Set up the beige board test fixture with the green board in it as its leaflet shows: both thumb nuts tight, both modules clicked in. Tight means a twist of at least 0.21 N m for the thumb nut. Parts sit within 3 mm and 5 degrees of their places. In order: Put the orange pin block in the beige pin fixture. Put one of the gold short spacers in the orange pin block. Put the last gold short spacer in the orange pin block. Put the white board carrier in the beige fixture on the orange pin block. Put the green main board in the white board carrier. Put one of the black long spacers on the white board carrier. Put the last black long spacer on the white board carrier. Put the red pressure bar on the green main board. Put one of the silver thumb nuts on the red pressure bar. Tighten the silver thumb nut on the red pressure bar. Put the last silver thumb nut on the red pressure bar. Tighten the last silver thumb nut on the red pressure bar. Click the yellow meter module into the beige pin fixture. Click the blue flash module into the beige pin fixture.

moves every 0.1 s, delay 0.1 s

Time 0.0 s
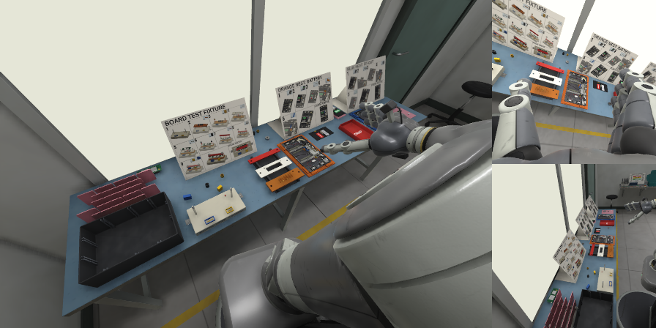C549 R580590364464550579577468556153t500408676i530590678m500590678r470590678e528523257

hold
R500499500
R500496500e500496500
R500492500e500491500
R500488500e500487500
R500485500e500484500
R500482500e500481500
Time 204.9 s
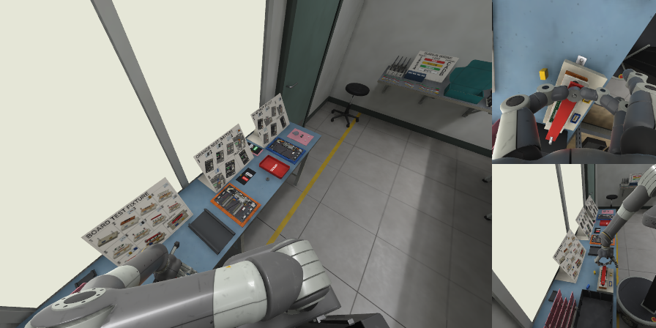C549 R417742292499600501594502466019t500479656i530595676m500521659r470595676e440588245

R494500494499501500500t500496500m500501499
R496500496t500495500m500500498
Rt500491501i500513493m500505499r500514493
Rt500492501i500520489m500505499r500517491
R500500501t500494501i500520488m500505499r500516490
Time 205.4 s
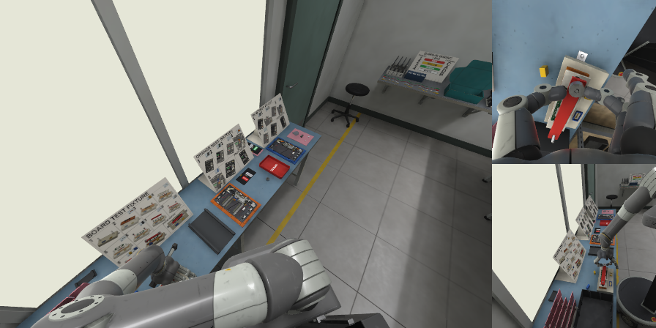C549 R415741290500600500593500464031t500474656i530598675m500528660r470598675e441588244

Rt500497501i500516489m500501500r500516489
Ri500511492r500513490
Ri500507494r500509493
Rr500503497
Ri500502498r500505496
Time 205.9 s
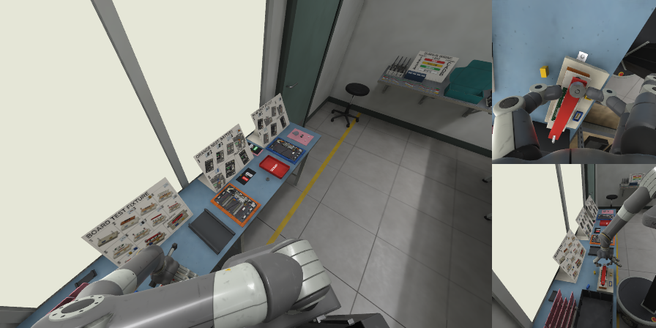C549 R415741290500600500593500464040t500468657i530623659m500531660r470621660e441589244

Ri500505496
Rr500503497
Ri500502498
hold
hold
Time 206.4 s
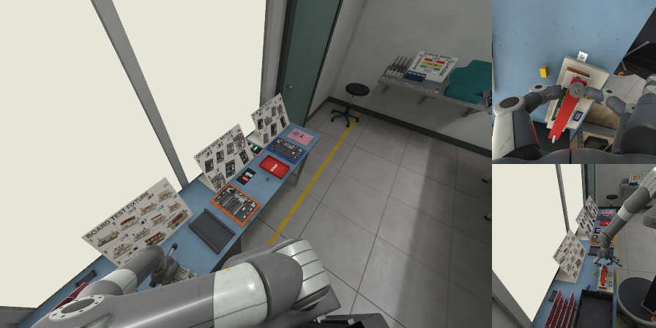C549 R415742290500600500593500464040t500468658i530624657m500531660r470625657e441589244

hold
hold
R500499499
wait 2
R501500500
hold
R501499501
R503491504500500501500
R507483507501501504500
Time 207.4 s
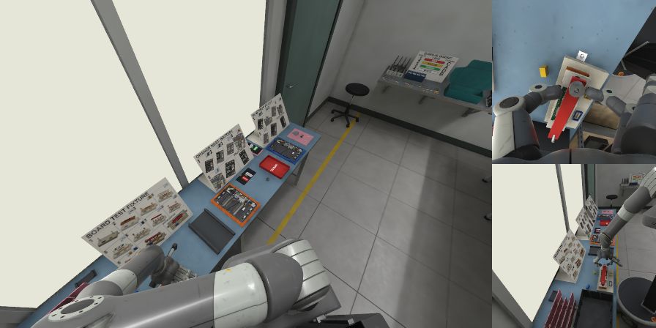C549 R415741290500600500593500464040t500468658i530624657m500531660r470625657e441588244

R512484513501501507500e505472524
R517489518501500508500e503476529
R519492520501500508500e502489512
R520495521502500509500e499503495
R522497524503500510500e496514491
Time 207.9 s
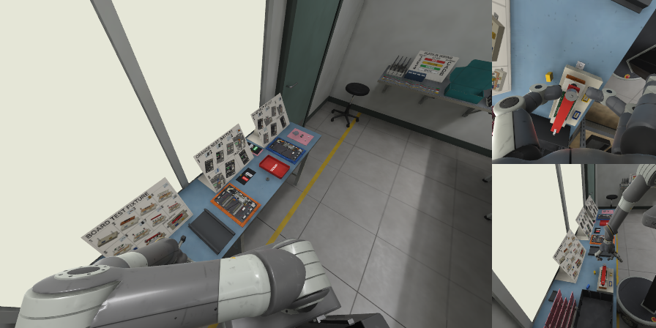C549 R422734297488599502592512463040t500468658i530624657m500531660r470625657e443577252

R525499528503500510500e493521492
R528501533504500511500e489528498
R531502537505500512500t500499500e485534506
R533502539506501510500e485538513
R533503539506501508500e486539519
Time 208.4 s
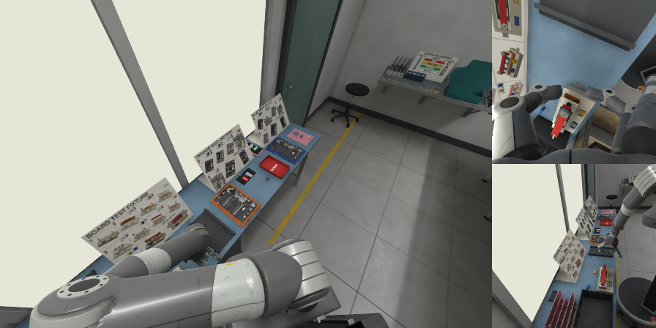C549 R436734315468594509588533465040t500468658i530624657m500530660r470625656e438590251

R533504539506501506500e488540525
R534505538507501504500e490538527
R533504538507502501500e493533525
R533504538507502499500e495530524
R532504538508502498500e497530524
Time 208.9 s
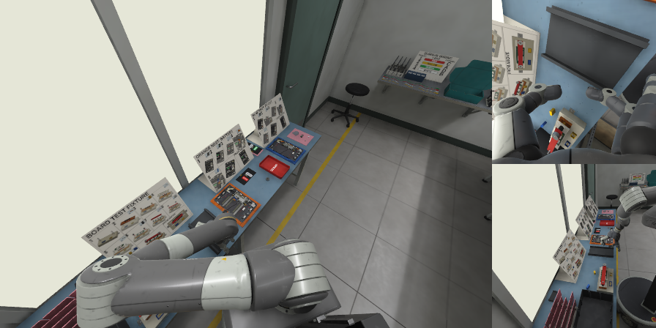C549 R454735337460589521583545467040t500467658i530624657m500530660r470625656e432610264

R532503538508502498500e498528522
R532503538507503497500e501528524
R532503538507503496500
R531503538507503495500
R532503538506503495500e505522525
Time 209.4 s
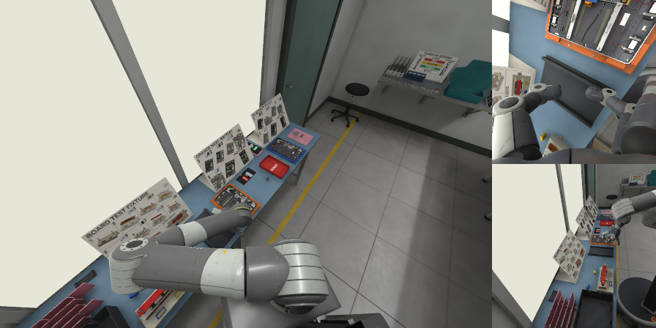C549 R472737359466587535584545470040t500467658i530624657m500530660r470625656e432626279

R532503538505503495500e506521526
R531503539504503495500e508520528
R531503539503503495500
R531503539502502495500
R531503539501502496500e514513536
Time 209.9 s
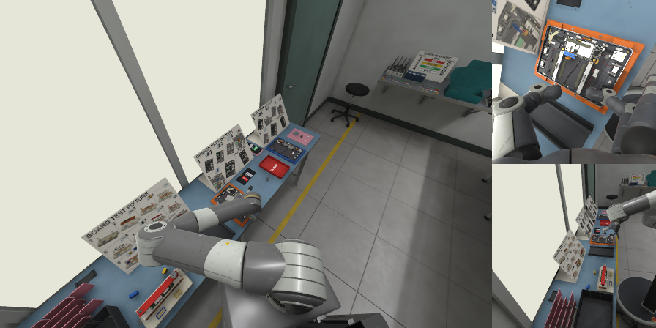C549 R490739381476587543587539470040t500467658i530624657m500530660r470625656e436637296

R532503539499503496500e516511537
R532502539497503496500e518507539
R532502540496503495500
R531502541494502495500
R530502541492502496500e528501542
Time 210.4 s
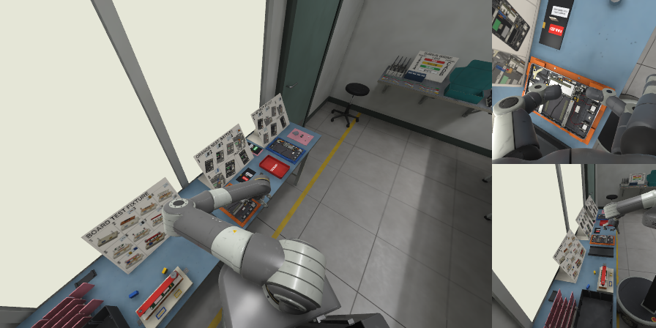C549 R508741403485590541588531465040t500467658i530624657m500530660r470625656e446642318

R530502541490503496500
R531502540489503495500
R530503539488502495500e539502539
R528504537487502495500e543507536
R525505534487502495500e545508532
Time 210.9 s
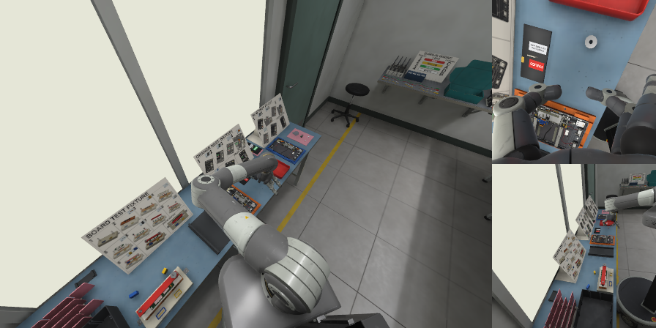C549 R525743425494597522589516456040t500467658i530624657m500530660r470625656e465642343

R521507530489502496500e546508528
R518510524491502497500e544510522
R513512516493501498500e537511515
R507512510496500499500
R502507505
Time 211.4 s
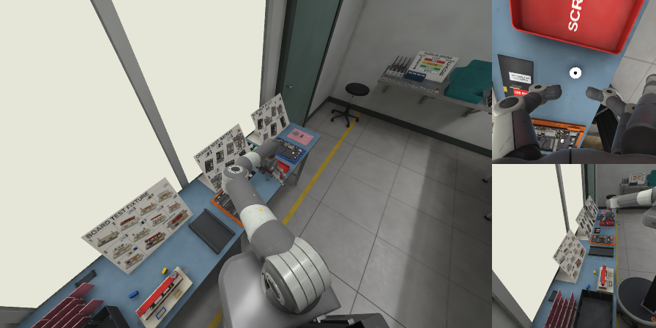C549 R536748439501600500587499451040t500467658i530624657m500530660r470625656e490647357

R499502501501500500500
hold
hold
hold
R502507501
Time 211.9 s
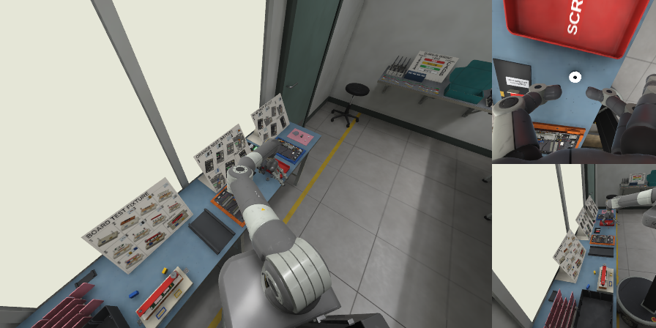C549 R537750441502600499587498451040t500467658i530624657m500530660r470625656e493648358

R503513501
R503517500
R501517500
R500516500
R500514500
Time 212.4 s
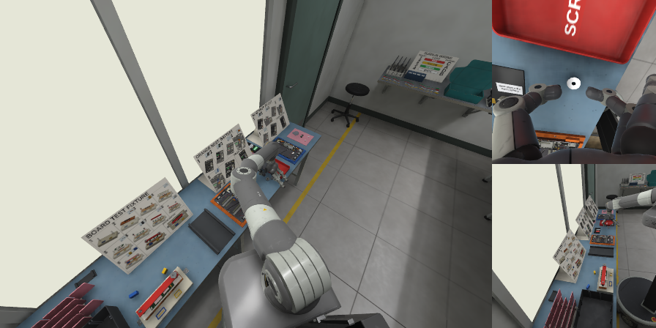C549 R538757441502600499587498451040t500467658i530624657m500530660r470625656e497652358

R500513500
R500511500
R500506500
R500502499
hold
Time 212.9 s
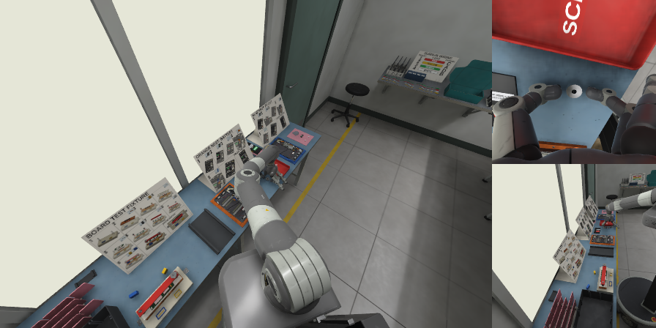C549 R538763441502600499587498451040t500467658i530624657m500530660r470625656e500655358

hold
hold
R501501500t500509500m500492500
Rt500513500m500488500
Rm500489500
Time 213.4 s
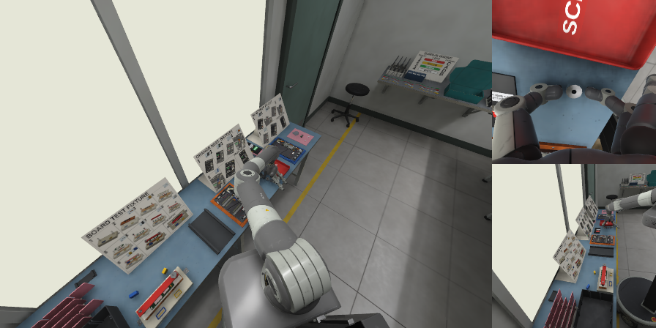C549 R538763441502600499587498451033t500471658i530624657m500527660r470625656e500655358

R500500500t500503498i500498502m500494497r500497502
Rt500507495i500494505m500486491r500493506
Rt500513491i500493506m500476484r500493506
Rt500515491i500492506m500475485r500492506
Rt500517491i500492506m500473485r500492506
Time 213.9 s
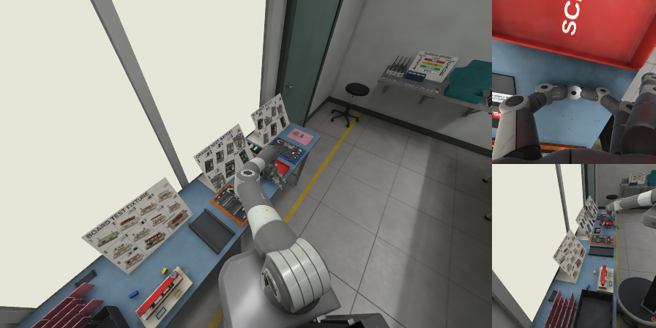C549 R538763441502600499587498451020t500477656i530618662m500520658r470618662e500655358

Rt500516492i500492506r500492506
Ri500492505r500492505
Ri500492505r500492505
Ri500492505r500492505
R499498500i500492505r500492505
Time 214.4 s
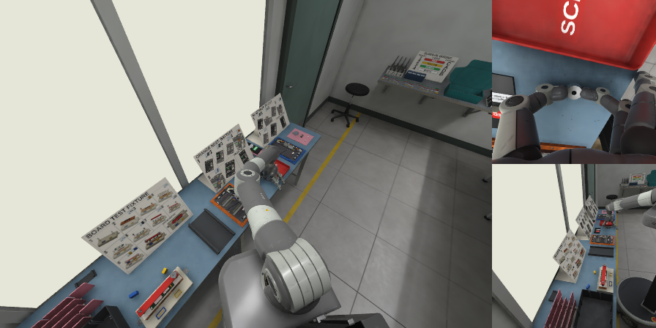C549 R538763441502600499587498451019t500478656i530610668m500520658r470606670e500655358

R497489499i500492505r500492504e491497498
R494479497e482491497
R489471489500499501500i500493504m500474485e471485495
R483468481499498501500t500516492r500496502
R476472473498498500500
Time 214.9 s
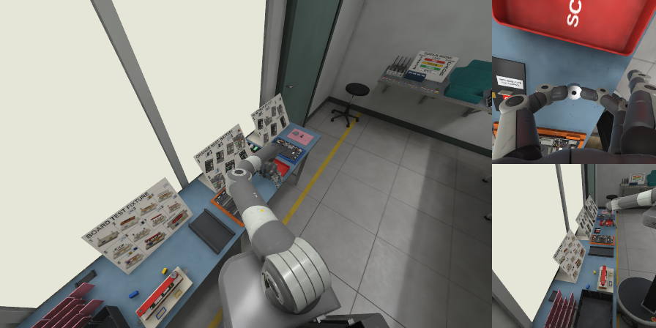C549 R535754437501600500588499452019t500478656i530601674m500520658r470597675e492651356

R471478467498498500500i500497501r500498501
R468484463498498500500e456488475
R467487463498498500500e460490474
R467489463497498501500i500497501m500474486e463489472
R467489462e466489471
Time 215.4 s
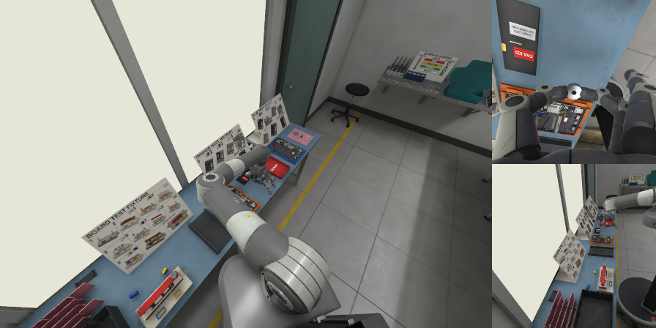C549 R518743419500600499590499456019t500478656i530597675m500520658r470595676e467642344

R467490462e467489468
R467490463e469488466
R467490462498501500500t500515493m500475486e471489464
R467490462t500514493e473489462
R466491463m500476486e475490460
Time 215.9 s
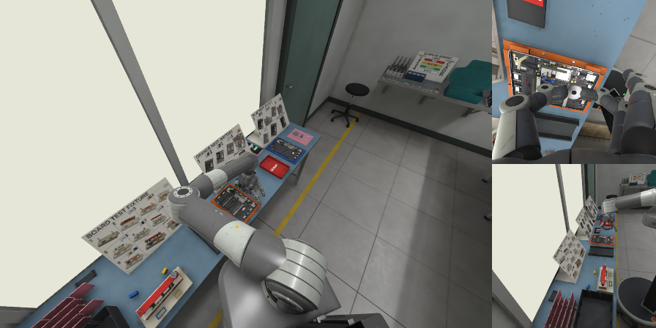C549 R500737397500600497589499455019t500478656i530595676m500520659r470595676e448636324

R466491463e478489460
R466490462m500476487e480487458
R467490463500500500500e482490454
R467490463e485490453
R466490463e488490453
